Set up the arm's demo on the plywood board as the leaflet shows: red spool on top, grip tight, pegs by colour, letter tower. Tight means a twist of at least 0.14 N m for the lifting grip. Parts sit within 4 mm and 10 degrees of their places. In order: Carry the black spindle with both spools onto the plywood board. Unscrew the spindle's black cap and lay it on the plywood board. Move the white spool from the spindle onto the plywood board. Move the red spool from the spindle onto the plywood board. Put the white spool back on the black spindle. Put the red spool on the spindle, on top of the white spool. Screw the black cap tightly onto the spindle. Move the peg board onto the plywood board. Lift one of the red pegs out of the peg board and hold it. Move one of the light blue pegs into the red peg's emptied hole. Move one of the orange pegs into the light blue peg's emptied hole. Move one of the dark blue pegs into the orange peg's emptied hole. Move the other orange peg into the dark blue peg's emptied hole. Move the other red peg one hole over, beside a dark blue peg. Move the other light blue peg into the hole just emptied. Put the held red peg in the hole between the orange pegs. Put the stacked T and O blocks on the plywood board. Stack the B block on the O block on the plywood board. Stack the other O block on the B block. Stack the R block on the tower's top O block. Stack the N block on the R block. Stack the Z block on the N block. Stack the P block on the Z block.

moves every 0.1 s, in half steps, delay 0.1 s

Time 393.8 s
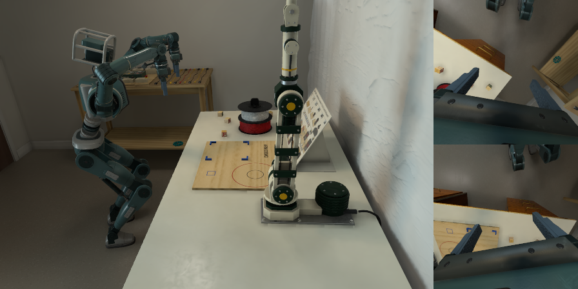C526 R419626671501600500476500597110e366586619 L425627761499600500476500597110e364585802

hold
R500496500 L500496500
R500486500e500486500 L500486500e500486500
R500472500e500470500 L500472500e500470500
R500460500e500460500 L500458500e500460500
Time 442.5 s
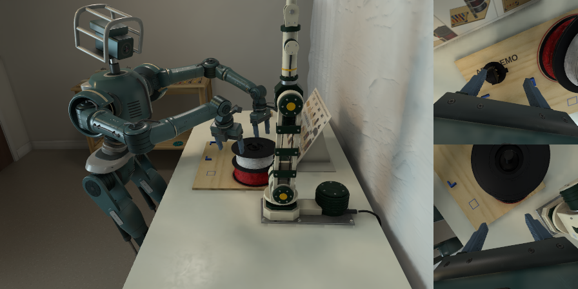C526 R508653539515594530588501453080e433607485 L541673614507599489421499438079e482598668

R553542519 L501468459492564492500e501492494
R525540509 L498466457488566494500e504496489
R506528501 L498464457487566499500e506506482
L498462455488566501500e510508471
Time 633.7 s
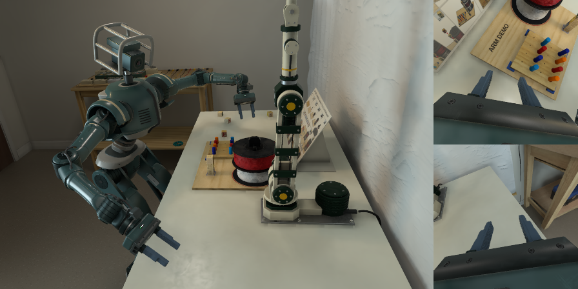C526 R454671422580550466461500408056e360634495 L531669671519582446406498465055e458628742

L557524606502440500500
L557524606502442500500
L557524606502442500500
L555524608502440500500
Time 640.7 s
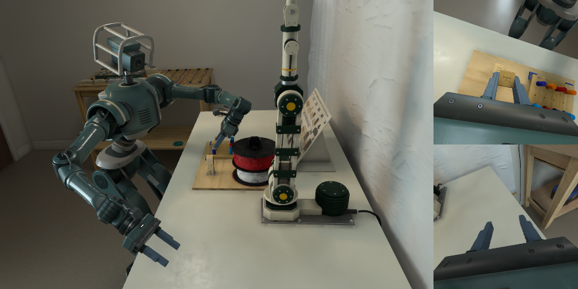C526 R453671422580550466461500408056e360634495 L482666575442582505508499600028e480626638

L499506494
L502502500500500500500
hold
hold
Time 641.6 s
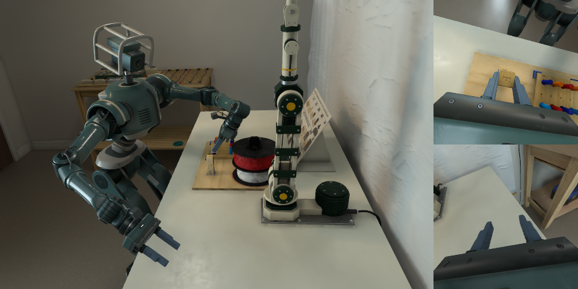C526 R454671422580550466461500408056e360634495 L480667574443582506511500599028e481627639

L476516501
L486516501
L496516501
L500514500
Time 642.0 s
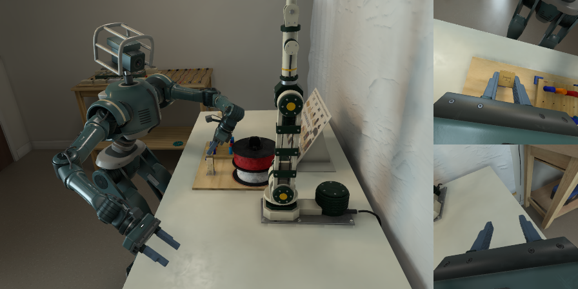C526 R454671422580550466461500408056e360634495 L476671574443582506511500599028e482630641

L500510500
hold
hold
L502502500500500500527
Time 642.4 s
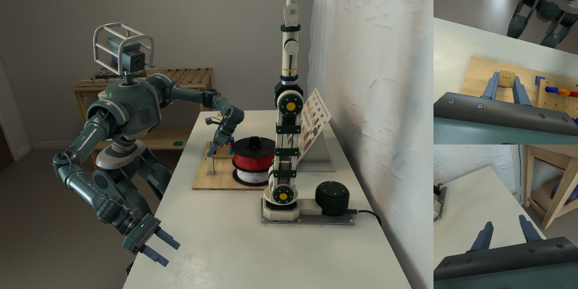C526 R454671422580550466461500408056e360634495 L476673574443582506511500599028e482630641

hold
hold
hold
hold
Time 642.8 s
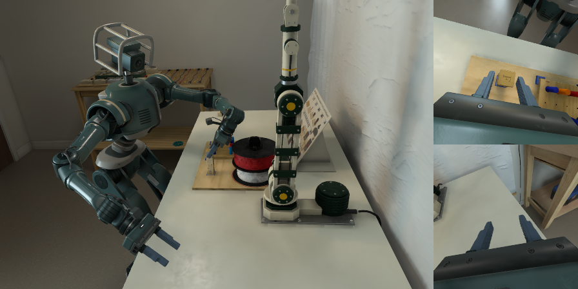C526 R454671422580550466461500408056e360634495 L476673574443582506511500599055e482630641

hold
R500500502 L498496500
R503498514500498502500 L498480500
R507498529499494504500 L500460500
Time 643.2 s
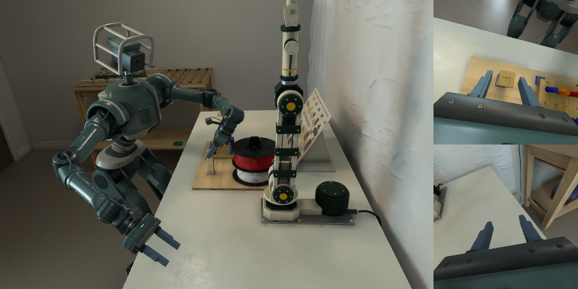C526 R454671424579551467462500408056e359634495 L476670574443582506511500599055e482630641

R512496553497488507500 L500450500
R519496576498484511500 L501450504
R524492597499480515500e487490499 L505460521e511470522
R527490611498478517500e480484502 L512474544e523474546
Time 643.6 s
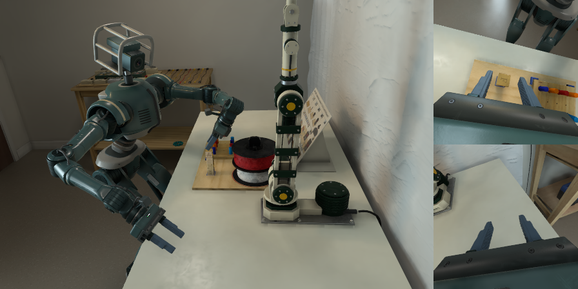C526 R458670439579557475473496404056e354631496 L476661576443582506511500599055e483623643

R526492615497476515500 L521492575e534484576
R529490617497476515500 L527506599e536490603
R529492620498474517500 L532512612e530498614
R529490619498474517500 L532512616e521506610
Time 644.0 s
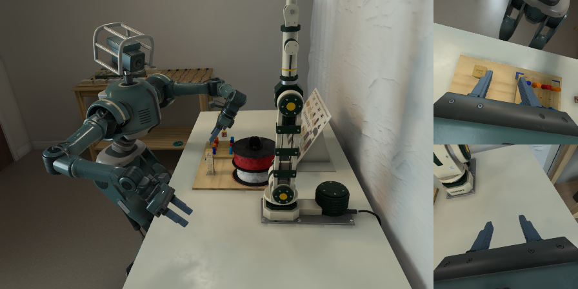C526 R465667469574567490494491401056e353629496 L483661599443582506511500599055e490621664

R527490617498476517500 L531514618e511504610
R527490617498476517500 L531516616e503494602
R527490617498476517500 L530512604e496488589
R529490617497474515500 L526508588e492492574
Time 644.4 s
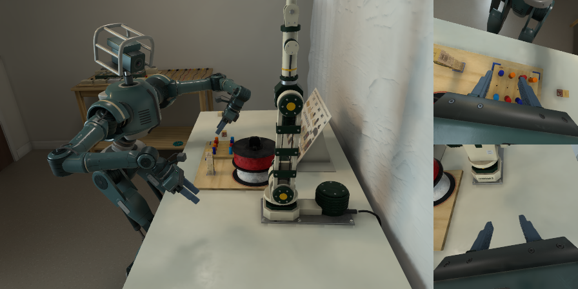C526 R470666491566575499511490401056e359631495 L488663620443582506511500599055e491620686

R529492617497474515500 L517508566
R526492615498476517500 L511506541
R526490613498476517500 L506502517
R527488617498476517500e587504505
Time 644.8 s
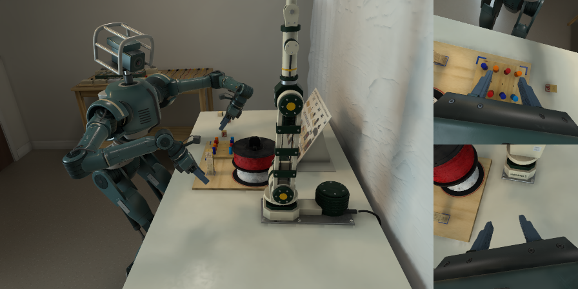C526 R477664521554583511533490406056e375634495 L491665630443582506511500599055e489621695

R524490616498476517500e591496510 L500500500
R524490616498476517500
R526490615498476517500
R526490613499476515500
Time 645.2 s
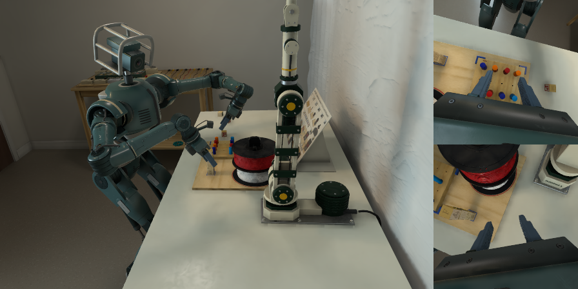C526 R482662543542589517549494413056e397633499 L491665630443582506511500599055e489621694

R523492610499476515500
R522492604497478515500
R519492582498484511500
R513494557500488508500
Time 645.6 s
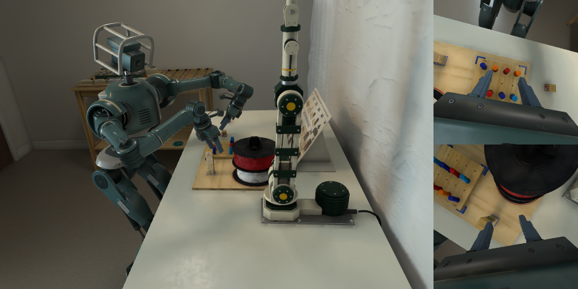C526 R487660565529593521562498422056e416631508 L491665631443582506511500599055e489621694

R506496534499492504500
R504498520498496502500
R502500510500498502500
R501500504
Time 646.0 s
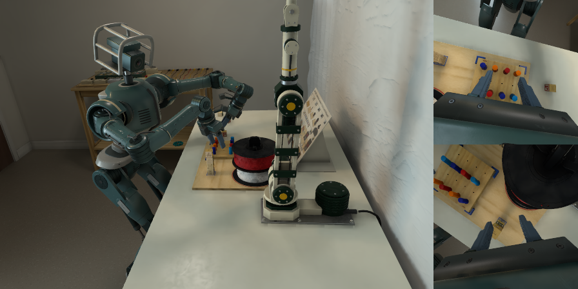C526 R488659571526594522566500425056e420630512 L491665630443582506511500599055e489621694

hold
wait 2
B500500501
B499501508
B497503520
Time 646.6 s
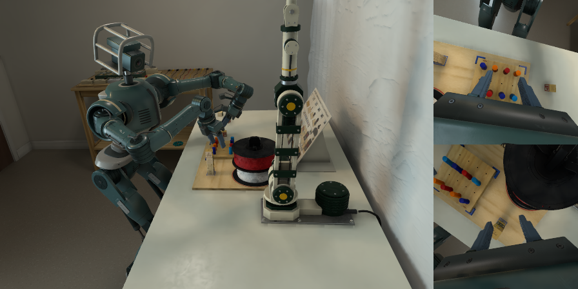C526 R489659573525594523567500426056e421630512 L491665633442582506509500600055e489621696

B495506535
B494507547
B492508558
B491509565
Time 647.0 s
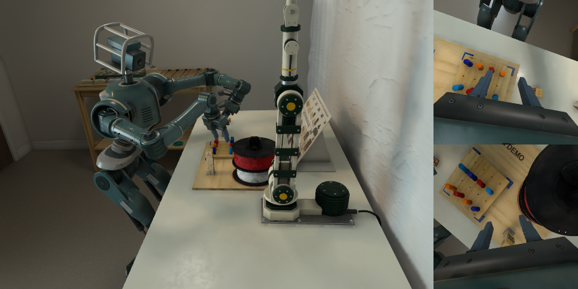C526 R495660594521594527578500437056e435630523 L487665654442582496494500600055e477621713

B491510570
B491510571
B491510571
B491509565
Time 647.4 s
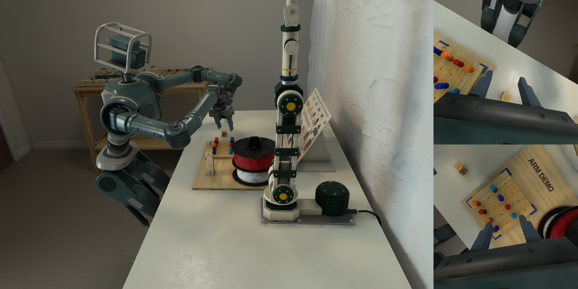C526 R497659622516594530588500453056e455630543 L478665679444582485475500597055e454621738

B492508557
B494507546
B496505535
B497503521
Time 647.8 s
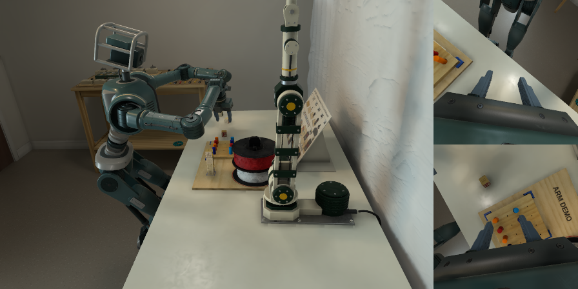C526 R495659643511594532594500467056e465630559 L468665697447582477460500592055e436621752

hold
B500502500
B500505499
B500508500
